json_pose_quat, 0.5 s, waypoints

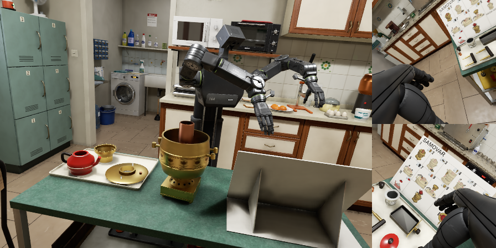R 549 52 257, 3 21 -98, 99 -17 0, 81, tips 13 -10 103, 18 89 104, 3 90 105, -11 90 102, -24 88 86. L 349 424 337, 0 0 -100, -100 0 0, 81, tips 13 10 103, 18 -89 104, 3 -90 105, -11 -90 102, -24 -88 86. Base. Camera 1401 -517 532, -93 23 -29, 21 97 8
{"right": {"position": [0.549, 0.052, 0.257], "rotation": [0.071, -0.761, -0.640, -0.081], "gripper": 0.081, "thumb": [0.013, -0.010, 0.103], "index": [0.018, 0.089, 0.104], "middle": [0.003, 0.090, 0.105], "ring": [-0.011, 0.090, 0.102], "little": [-0.024, 0.088, 0.086]}, "left": {"position": [0.349, 0.424, 0.337], "rotation": [0.001, 0.707, -0.707, 0.000], "gripper": 0.081, "thumb": [0.013, 0.010, 0.103], "index": [0.018, -0.089, 0.104], "middle": [0.003, -0.090, 0.105], "ring": [-0.011, -0.090, 0.102], "little": [-0.024, -0.088, 0.086]}, "base": [0.000, 0.000, 0.000]}

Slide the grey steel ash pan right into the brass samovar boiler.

{"right": {"position": [0.641, 0.041, 0.068], "rotation": [0.134, -0.805, -0.543, -0.200], "middle": [0.003, 0.089, 0.105]}}
